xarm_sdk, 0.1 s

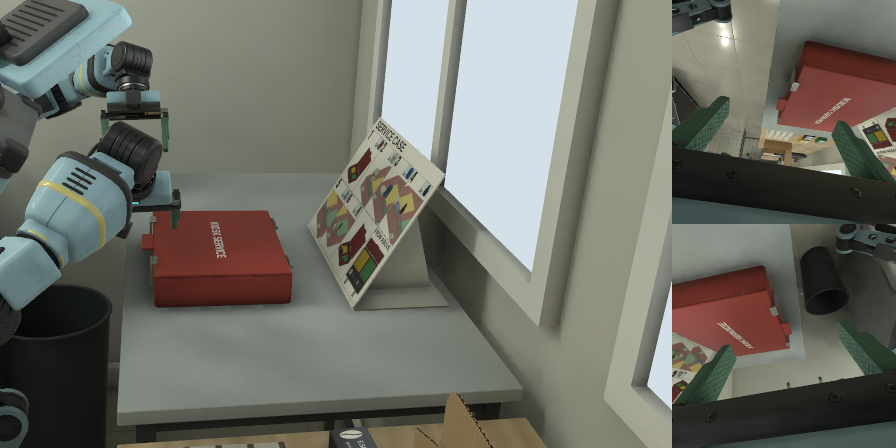R 392 -246 1030, 5 64 -77, -100 2 -5, 110. L 404 202 1030, 2 -64 -77, 100 -3 5, 110. Base. Camera 363 -1547 1533, 25 90 -36, 97 -25 7
right.set_servo_cartesian([391.7, -245.7, 1029.7, -176.6, 39.9, -89.1])
right.set_gripper_position(850)
left.set_servo_cartesian([403.6, 201.7, 1030.1, 176.1, 39.8, 85.8])
left.set_gripper_position(850)
base.move(0.0, 0.0, 0.0)

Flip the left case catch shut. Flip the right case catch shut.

finish()
